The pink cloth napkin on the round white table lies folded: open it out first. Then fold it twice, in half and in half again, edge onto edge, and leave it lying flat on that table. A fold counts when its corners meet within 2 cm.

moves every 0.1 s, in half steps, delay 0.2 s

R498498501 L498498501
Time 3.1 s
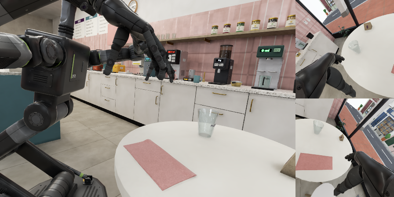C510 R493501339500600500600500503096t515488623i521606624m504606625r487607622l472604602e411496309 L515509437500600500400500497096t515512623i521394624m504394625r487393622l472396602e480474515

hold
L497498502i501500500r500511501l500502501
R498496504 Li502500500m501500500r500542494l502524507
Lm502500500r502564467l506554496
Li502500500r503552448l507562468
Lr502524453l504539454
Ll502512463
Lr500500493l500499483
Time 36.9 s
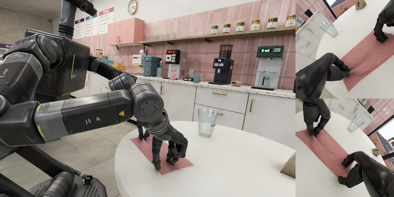C510 R518565356500600500576500565032t515523625i524570626m506569626r490540565l479539560e427530323 L501565398496600495406494465000t515460626i524450626m507449626r489457556l478458551e472517471

R504498507t500510498i500495499m500494499r500501498l500500498
Rt501515496i499493498m500492497r500500497l501500497
Rt501512497
Rt500506498m500496499r500500497l501501497
Rt500499501m500500501r500500497
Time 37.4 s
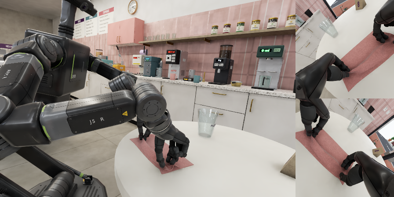C510 R519565357500600500576500565008t516538621i523561624m506560623r491540563l479539557e429531323 L501565398496600495406494465000t515460626i524450626m507449626r489457556l478458551e472517471

Rt499495502i501501501l500500498
Rt499495502m500501501r500501498l500500498
Rt499496501l500501498
Rr499501500l500501500
Rt500498501r499500501l500500501
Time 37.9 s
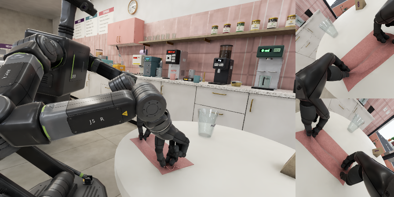C510 R519565357500600500576500565014t515533623i524562625m506561624r490541559l479541554e429531323 L501565398496600495406494465000t515460626i524450626m507449626r489457556l478458551e472517471

Rm500500501r499500502l500499502
Rt500498501r500500503l500499502
Rt500499500l501499502
R499496503t500505499i500497500m500498499
R501498506498500501500t501510497i499495499m500495498r500500499l500500499
R504498507499500503500t501514496i499493498m499494497r500500497l500500498
R504498507499500503500m499495498
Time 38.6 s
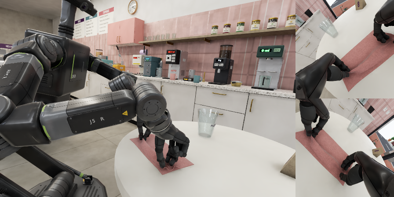C510 R519565357499600499576501565006t516538622i523559624m506558624r490541562l479539556e429531324 L501565398496600495406494465000t515460626i524450626m507449626r489457556l478458551e472517471

R503496505498500501500r500500497l501501498
R503496505498500501500i500498500m500498500r500501497l501501498
R503498508498500501500t501503499i500497500l501501498
R503498508498500501500t501504499m500498500r500501498l500501498
R503496505498500501500i499496499r500501498
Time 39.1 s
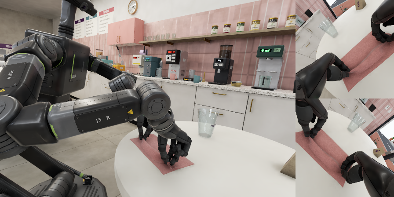C510 R521565359497600498576503565000t516544621i523556624m506554623r490541558l479541553e432531325 L501565398496600495406494465000t515460626i524450626m507449626r489457556l478458551e472517471

Rt501505499m500498500l500501499
R498498501i499495499m500498500r499501499l500501499
hold
Rt501505498m500498499
Rt501506498i499494498m500497499
hold
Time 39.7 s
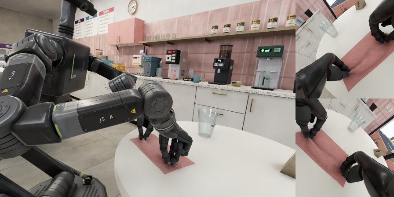C510 R521565359497600498576504565000t516544621i523555625m506551623r490543556l478542551e433531325 L501565398496600495406494465000t515460626i524450626m507449626r489457556l478458551e472517471

R499488503 L499488503e503488498
R500476504t501507498 L500476504e510470501
R502468503 L503468505e510468501
R502468503 L503468505e509470499
R500476504i499493497m500498499 L499478503e506476499
R499488503m500497499
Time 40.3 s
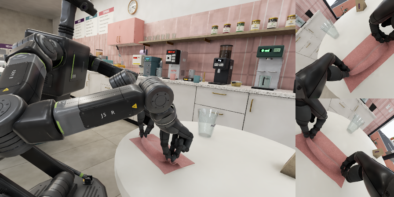C510 R522560359497600498576504565000t516545622i523556625m506551623r490543556l478542551e434530325 L502560399496600495406494465000t515460626i524450626m507449626r489457556l478458551e474511472

Ri499493498 L498496501
hold
Rt501507497
Rt501508497i498493498
R503492505501498502500 L502492503
R516476511503496505500 L512478511494502499500
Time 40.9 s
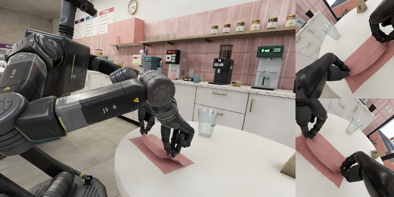C510 R522558359497600498576504565000t516545622i524555625m506550623r490543556l478542551e435529325 L502558399496600495406494465000t515460626i524450626m507449626r489457556l478458551e475509472

R533462519506496510500i499495498m500497499 L523464521489504497500e520472535
R546460528505496511500 L534462528489504497500e522462543
R538472523501498509500 L531474523493502500500e514476529
L511488510
R498494501
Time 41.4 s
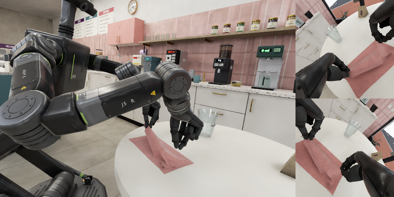C510 R531551364489599501573507568000t516545622i523553625m506550623r490543556l478542551e449527332 L509551403497599488406493468000t515460626i524450626m507449626r489457556l478458551e479503480

hold
Rt500501500i500498499m500499500r500501498l500501498
Rt499496501i501500500m500502501r500501500l500499500
Rr500500501l501499501 L499498503
R490498504501502497500t499493501i500504500m500506501l501498502
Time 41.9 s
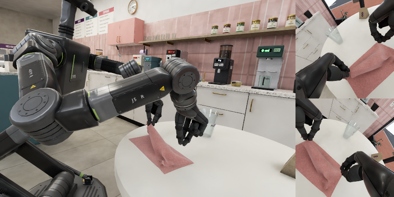C510 R531551364489599501573508567000t516544622i524553625m506551624r490543555l478542550e449527332 L509551403497599488406493468000t515460626i524450626m507449626r489457556l478458551e479503480

R483500506501506494500t499485502i500511501m500514502r500498505l501498505
R479500508503508493500t500480502i500515501m500518501r500499505l500499505
R479500508503508493500t500483501i500517500m500517500r500499504l500499504
R480502510503508493500r500500502
R480502510505508492500r500500502l500500502
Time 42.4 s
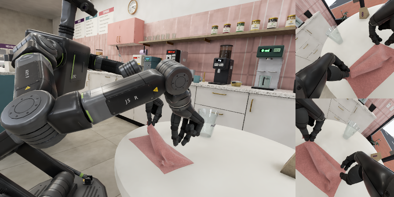C510 R527552365493600503577503564029t515524625i524568626m506569625r490541561l478540556e443529329 L508551403497599488406493468000t515460626i524450626m507449626r489457556l478458551e479503480

R479504508506506491500r500500502
R479504508506506491500t500499500r500500502
R478506507507506489500r500500502l501500502
R478506507508506486500
R482506504509504485500r500499501
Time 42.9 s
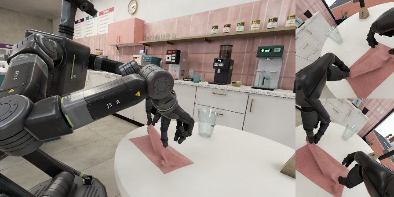C510 R522553368503600509581493558039t515520625i524574625m506574625r490541564l478540558e433531325 L509551403496599488406493468000t515460626i524450626m507449626r489457556l478458551e479503480

R485506502509502485500r500499501
R488508500511500484500
R489508497511500484500
R492510498511500484500
R492510498511500484500
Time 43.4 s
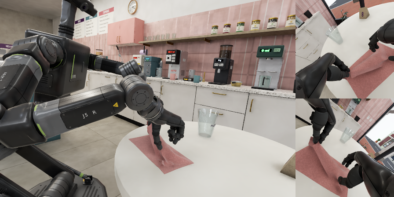C510 R519556368518597518580475555039t515520625i524574625m506574625r490540566l479540559e421535323 L509551403496599488406493468000t515460626i524450626m507449626r489457556l478458551e479503480

R493508497511500484500
R493506497510500486500
R496504498506500491500
R498500501502500496500
hold
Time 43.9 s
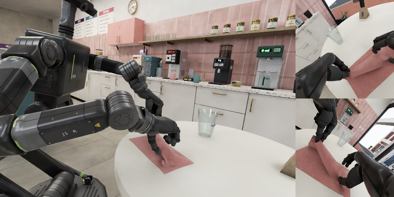C510 R518558367530591527575460552039t515520625i524574625m506574625r490540566l479540559e413539325 L508551403496599488406493468000t515460626i524450626m507449626r489457556l478458551e479503480

hold
R495498489500502500500
R492498476499506498500
R493500474499508498500
R494504475498506501500
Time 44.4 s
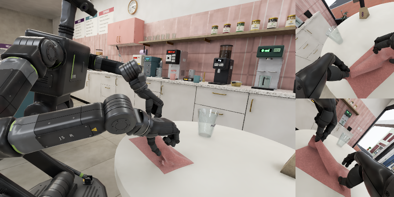C510 R518558364532591527576459550039t515520625i524574625m506574625r490540566l479540559e411539325 L509551403496599488406493468000t515460626i524450626m507449626r489457556l478458551e479503480

R499510484494504506500
R501514494490502511500
R504514502487502517500
R506510506487500520500
R506506506486500523500
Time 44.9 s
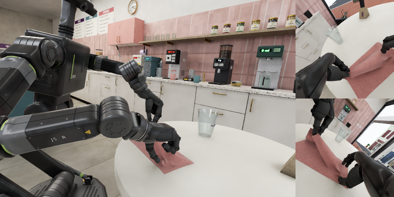C510 R518562360525595520581468550039t515520625i524574625m506574625r490540566l479540559e413537323 L509551403497599488406493468000t515460626i524450626m507449626r489457556l478458551e479503480

R506506506486500523500
R506504506487500520500
R504504507487500520500
R504502507487500520500
R506500506488500519500
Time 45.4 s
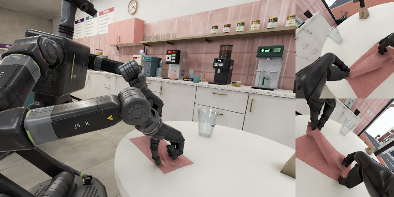C510 R519564361505600507585492552039t515520625i524574625m506574625r490540566l479540559e424533323 L508551403497599488406493468000t515460626i524450626m507449626r489457556l478458551e479503480

R502498503493500511500
hold
hold
hold
R502498503t500503500i500498500m500498501
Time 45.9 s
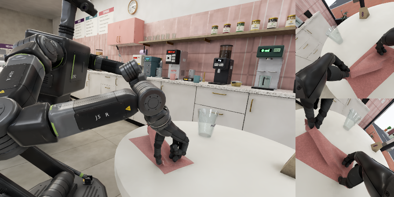C510 R520565361495600502585503553039t515520625i524574625m506574625r490540566l479540559e430532325 L509551403496599488406493468000t515460626i524450626m507449626r489457556l478458551e479503480

R503498505t500505500i500496500m500496500
R504498507498500501500t500505500i500496500m500496500
R505498504t500505500i500496500m500496500
R505498504498500501500t500505500i500496501m500496501
R503498505498500501500i500496501m500496501
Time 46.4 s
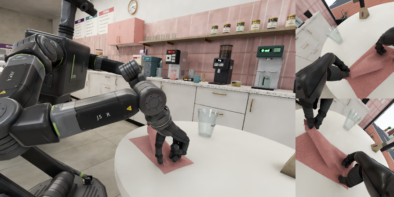C510 R521565362495600501585504553029t515525625i524570625m506569625r490540566l479540559e432532326 L509551403496599488406493468000t515460626i524450626m507449626r489457556l478458551e479503480

R503498505498500501500t500505500i500495500m500496500
R503500505499500503500t500504500i500493500m500495500
R504500507498500504500t500504500i500493500m500495500
R504498507498500504500t500505500i500494500m500496500
R503498505498500504500t500505500i500494500m500495500
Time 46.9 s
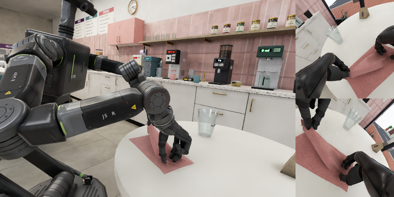C510 R522565363493600500585506553015t515531625i524561626m506561625r490540566l479540559e435533327 L509551403497599488406493468000t515460626i524450626m507449626r489457556l478458551e479503480

R503498505496500505500t500505500i500494500m500495500
R503498505t500505500i500494500
R505500504t500505500i500493499m500495500
Rt499506500i500494499m500495500
Rt499506500i500495499
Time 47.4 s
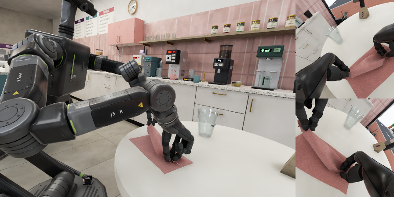C510 R524565364490599498585510552000t516538625i524552626m506554625r490540566l479540559e438533329 L509551403497599488406493468000t515460626i524450626m507449626r489457556l478458551e479503480

Rt500508499m500495500
Rt500506499m500495500
R498500501t500506498i499497499m500498499
Rt501512496i498495498m500496497r500500499l500500499
Rt501518494i497493497m499493496r500500497l500500497
